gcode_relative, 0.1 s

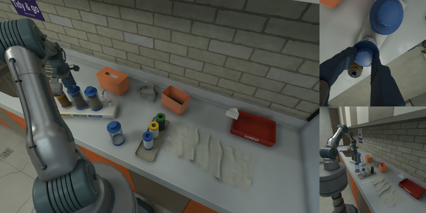R 388 537 212, -1 0 -100, -74 -67 0, 40. Base. Camera 49 -263 901, 56 33 -76, 53 -85 1

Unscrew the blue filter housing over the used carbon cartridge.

G91 G1 X1.4 Y-0.2 Z0.0 A-0.1 B0.0 C6.4 S30.8
